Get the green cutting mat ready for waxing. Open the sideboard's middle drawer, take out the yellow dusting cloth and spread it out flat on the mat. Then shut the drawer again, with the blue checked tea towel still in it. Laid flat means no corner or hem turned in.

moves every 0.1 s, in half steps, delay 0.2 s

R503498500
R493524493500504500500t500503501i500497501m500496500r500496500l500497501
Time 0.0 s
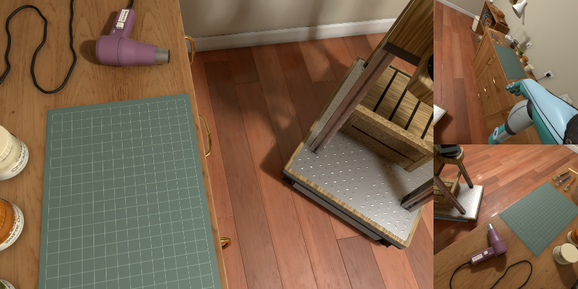C566 R556587409500600500443500418096t515488623i521606624m504606625r487607622l472604602e637518371

R475564482499508501500t500507501i500493501m500493500r500493500l500495503
R461600471499512501500t500510501i500490501m500490500r500490500l500493504
R455614466499514501500t500511500i500490500m500490500r500490500
R455616466499514501500t500510500i500490500m500489500r500490500l501494503
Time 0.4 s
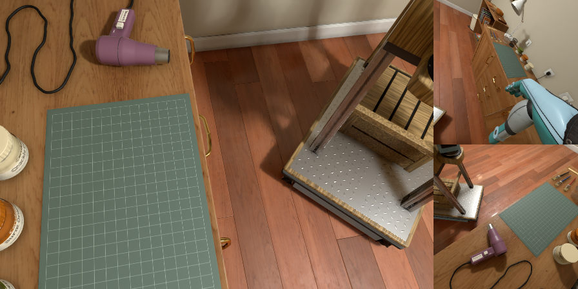C566 R554593407500600499441499419092t515493624i521600626m504601625r487601622l472601604e636518370

R454618464500514503500t500510500i500490500m500489500r500490500l501493503
R454618464499514504500t500511500i500490500m500489500r500489500l500491503
R455618466499514504500t500511500i500490500m500489500r500489500l500490501
R455618466499516504500t500511500i500489500m500489500r500489500l500490500
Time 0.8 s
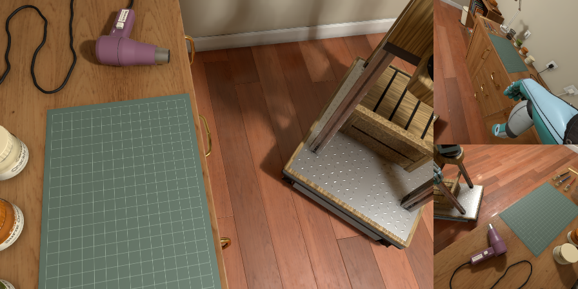C566 R546611402500600499435499424069t515505624i521588626m504589625r488589622l473593608e626520370

R455618466500516503500t500510500i500489500m500489500r500489500l500491500
R457618464500516503500t500509500i500495500m500495500r500495500l500491500
R459618461499514501500t500502500i500495500m500495500r500495500l500495500
R462618459497514503500t500503500l500496500
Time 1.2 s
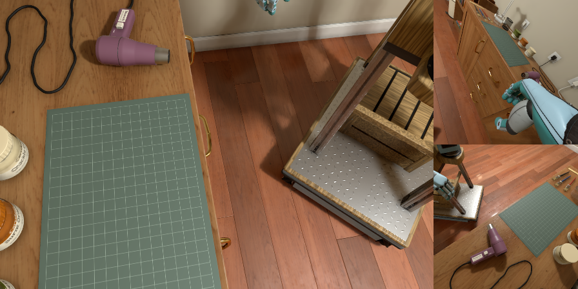C566 R537635395498600498428497431038t515520624i521573626m504573625r488574622l472579609e612523369

R466618454499516504500t500503499i500496499l500498500
R472618451499516504500t501513497i500492498m500496499l500498500
R476618447499516507500t500499500i500501500m500500499
R482618441495518511500t500497501i500503501m500501500
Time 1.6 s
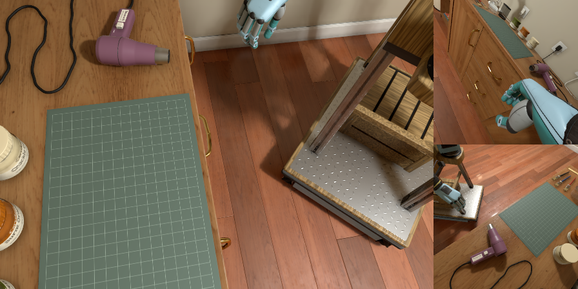C566 R530656388497600497422496438030t515524624i521568625m504570625r488570622l472573609e595530368

R487616438492520517500
R494614436491522521500
R498614435491524524500
R504612432491524527500
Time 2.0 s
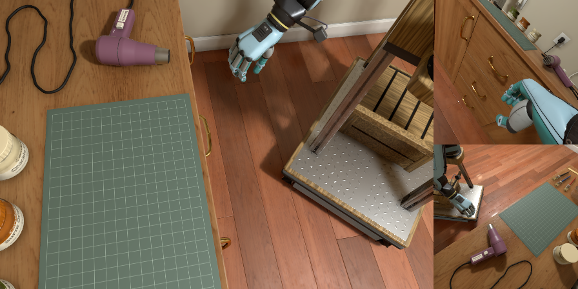C566 R526677378490599494416489447031t515524624i521570626m504570625r488570622l472573609e579541367

R508612430491524527500
R511610428492522526500
R512610426491522524500
R514608425491522524500
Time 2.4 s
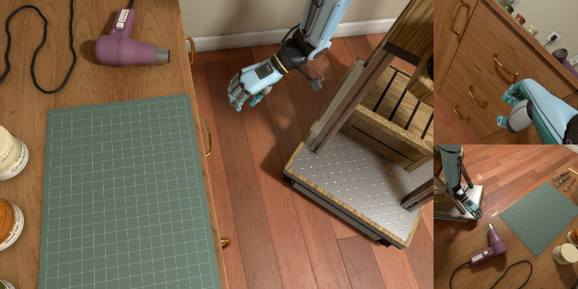C566 R526695367477597491412475459031t515524624i521570626m504570625r488570622l472573609e560560362

R516608425491522524500
R516608425491522524500
R516610425491522524500
R514586439493518519500
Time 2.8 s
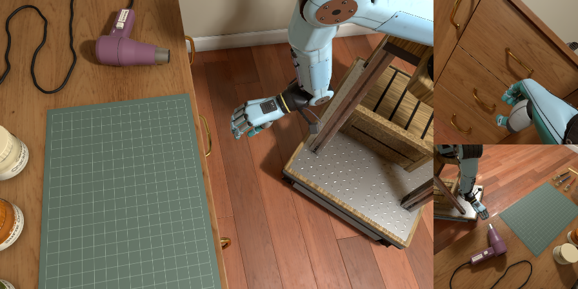C566 R527716352461591490412459474031t515524624i521570626m504570625r488570622l472573609e546587355

R509550464
hold
hold
R503498500499500501500
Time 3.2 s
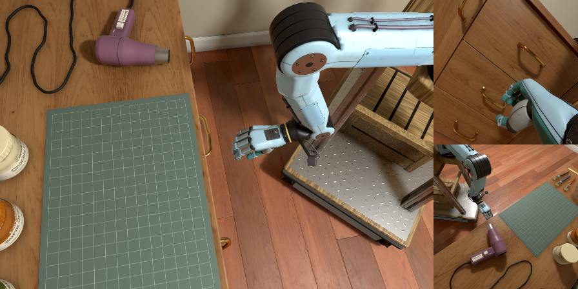C566 R529730343451587492415450484031t515524624i521570626m504570625r488570622l472573609e541612349

hold
hold
R496500499
R466514495
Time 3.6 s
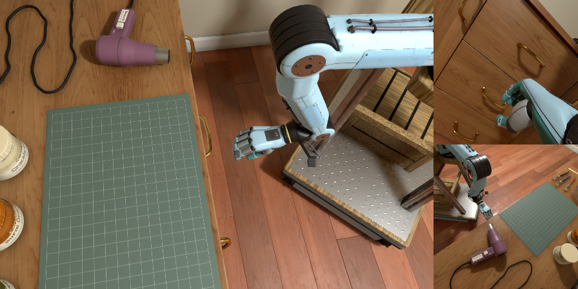C566 R529730343450586491415450484031t515524624i521570626m504570625r488570622l472573609e540613348

R433530489
R408542484
R402546484500502500500
R409548485
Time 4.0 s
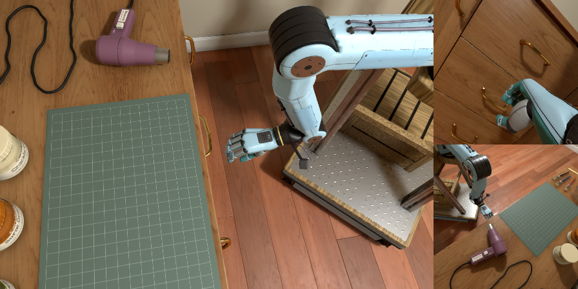C566 R522734342450586491415450484031t515524624i521570626m504570625r488570622l472573609e540613348

R423550488
R442550489
R455548493
R464550494
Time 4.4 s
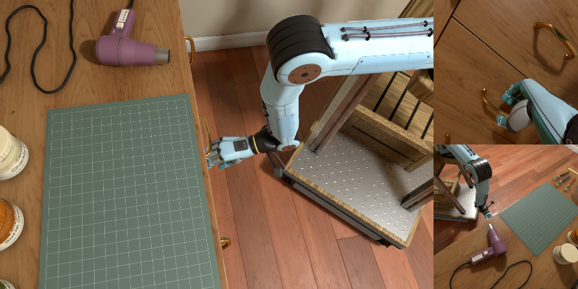C566 R506743339451587491415450485031t515524624i521570626m504570625r488570622l472573609e540618348

R470548497
R482534496
hold
Rm500504501
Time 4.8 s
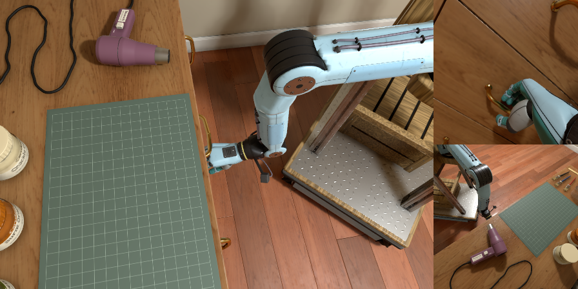C566 R500752338451587491415450485030t515524624i521570626m504567624r488570622l472573609e540626347

Rm500506502
Rm500507502
R500498500t500502500i500498500m500502502r500498500l500498500
R507498501t500505500i500494500m500498501r500495500l500495500
R517498502t500505500m500497501r500495500l500495500e499498507
R528496505t500505500i500494500m500495500r500495500l500495500
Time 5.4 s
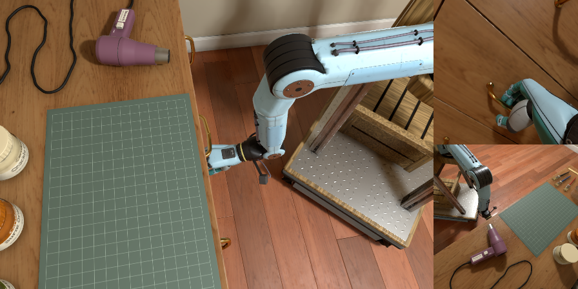C566 R500753338450586492415449485029t515524624i521569626m504566624r488570622l472572609e540628347

R537496508500500497500t500504500i500495500r500495500l500495500
R547496509501500496500t500504500i500497500
R563498513501500493500t500506498i500494498m500498499r500496499l500499500
R587498516501500490500t501515495i499487496m500494498r501493497l501498499
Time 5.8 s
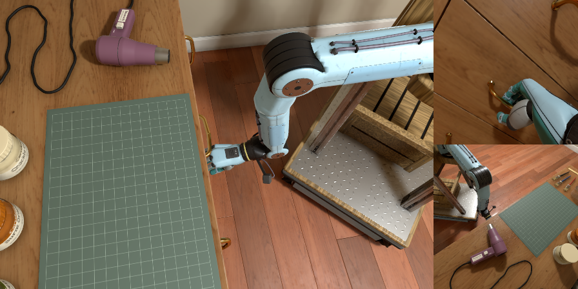C566 R503753339450586491415450485018t515530624i521564626m504562626r487566623l472566609e540628348

R601498519501500490500t502517493i499485495m500493497r501492497l501497499
R611498520501500490500t501512495l500498500
R617498520501502490500t500506498i500487496m500494498r500495498l500500501
R618498521503502489500t500502500i500490497m500496499
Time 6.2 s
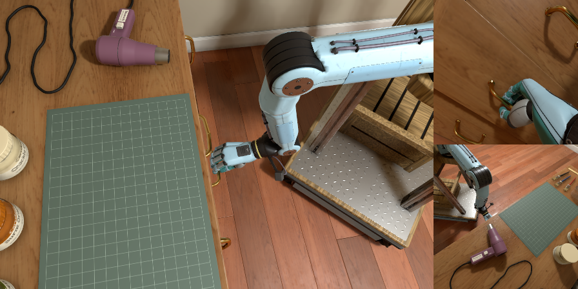C566 R514753341454589492413454484003t516544620i521563626m504561625r488565622l473565609e540628348

R621500521501500487500r500497499l500498500
R621500521501500487500t500501500i499492498m500498499e502534510
R621500521501500487500t500497501i499494498m500499499r500498499
R621500521501500487500t500494502i500495499m501500500
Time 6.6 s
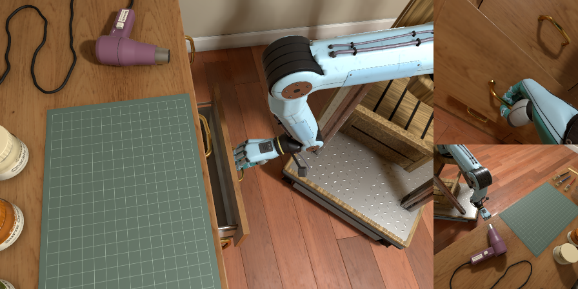C566 R533753344460591494410459484000t516545620i521561625m504559625r487564622l472566610e540631348

R617500520500500489500t499493503i500495499
R601500516501500490500t499491503i500499500m500501500r500496500
R581500513500500492500i500498499r500495500l500497499
R551500507i500497499r501494499l501496499
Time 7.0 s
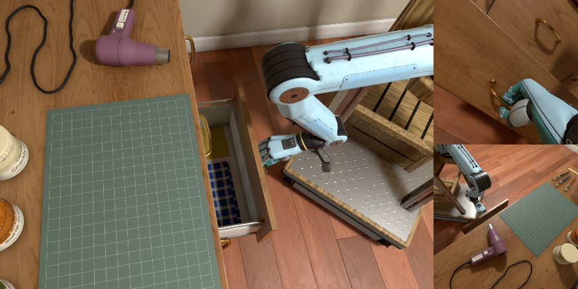C566 R552753348466594495408465483007t516539622i521563626m504560625r487565622l472566610e541638349

Ri500495499r501493498l501495499
R513500501r501493498
Ri500495499r501493498l501495500
Ri500494498r501493497l502494499
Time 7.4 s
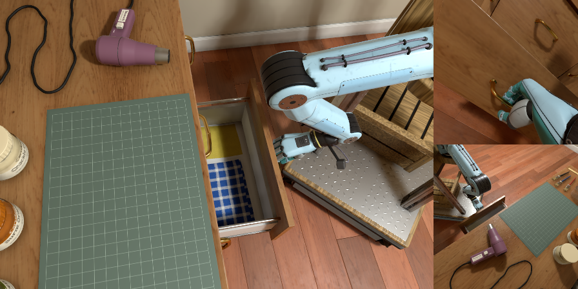C566 R562753349469595495407468483014t515533624i521563626m504561625r487564623l472566609e541643349

Rt500497500i500497498m500502500r501495497l502496499
R511496500499502499500t500494500i500501498m500505500r500499497l501500500
R513486501t500491500i500506499m500509500r500502498l500503500
R517468502t500490500i500511499m500510500r500504498l500505500
R520448505t500489500i500513499m500511500r501506498l502512500
